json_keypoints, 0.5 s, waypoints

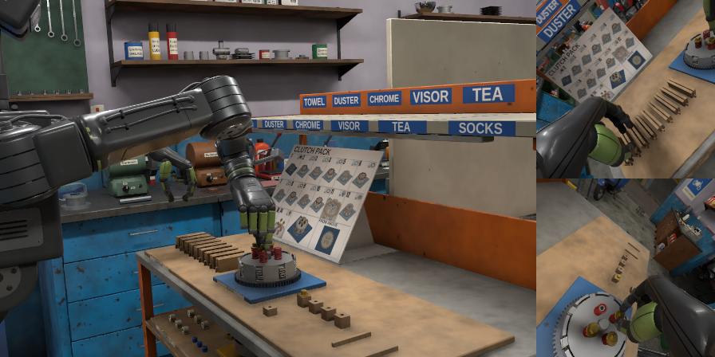R 499 -67 111, 0 0 -100, -7 -100 0, 3, tips 15 33 124, 17 58 126, 7 45 63, -10 43 56, -22 41 51. L 448 284 171, -2 -1 -100, -97 25 2, 21, tips 15 -29 125, 24 -65 126, 6 -64 125, -10 -41 66, -21 -39 59. Base. Camera -30 -1052 398, 48 87 -14, 87 -49 -5
{"right": {"points": [499.6, -66.7, 231.1, 500.3, -55.1, 111.1, 498.6, -78.2, 111.1], "thumb": [15.4, 33.5, 124.2], "index": [17.0, 58.3, 125.7], "middle": [6.8, 45.0, 63.0], "ring": [-9.9, 43.1, 56.3], "little": [-22.0, 41.4, 50.9]}, "left": {"points": [450.9, 284.8, 291.2, 428.7, 288.7, 171.6, 468.3, 278.4, 170.9], "thumb": [14.7, -28.9, 124.5], "index": [24.0, -65.1, 125.7], "middle": [6.4, -64.5, 125.3], "ring": [-9.6, -40.6, 66.0], "little": [-21.0, -39.4, 59.1]}, "base": [0.0, 0.0, 0.000]}

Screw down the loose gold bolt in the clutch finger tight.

{"right": {"points": [500.5, -66.1, 231.7, 489.4, -58.4, 111.7, 511.8, -74.8, 111.8], "thumb": [15.2, 30.8, 124.3], "index": [15.9, 62.6, 125.8], "middle": [6.8, 43.0, 70.2], "ring": [-9.9, 42.1, 59.5], "little": [-22.0, 40.4, 54.9]}, "left": {"points": [450.4, 284.6, 291.5, 428.2, 288.5, 171.9, 467.8, 278.2, 171.2], "thumb": [14.8, -28.7, 124.5], "index": [24.0, -64.4, 125.6], "middle": [6.4, -64.4, 124.9], "little": [-20.8, -39.3, 59.2]}, "base": [-0.1, -0.1, -0.001]}
